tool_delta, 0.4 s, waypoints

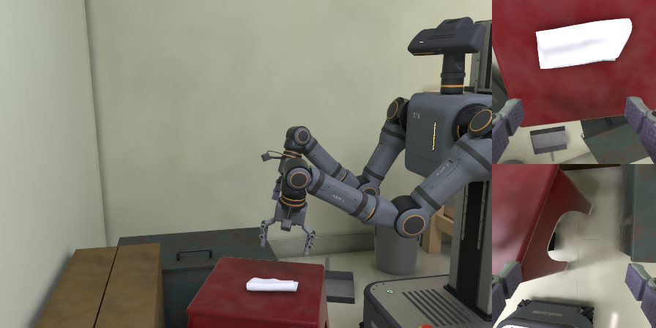R 101 432 1405, -31 92 -25, -16 21 97, 106. L 96 478 1115, -12 97 22, -97 -16 19, 104. Camera 1007, 0 21 98, 100 2 0

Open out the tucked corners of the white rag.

L504495504501502499481
